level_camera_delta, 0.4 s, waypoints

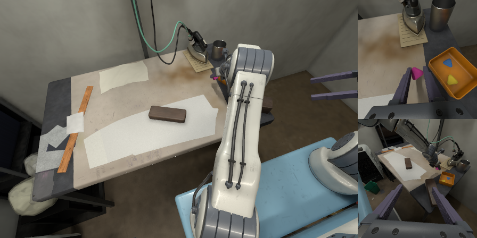R 439 405 370, -77 55 32, 43 9 90, 80. L 182 624 680, -15 79 60, 97 0 24, 30. Camera 697, -3 84 54, 100 3 0

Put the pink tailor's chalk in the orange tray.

R500500500500500500500 L601503534500512499494
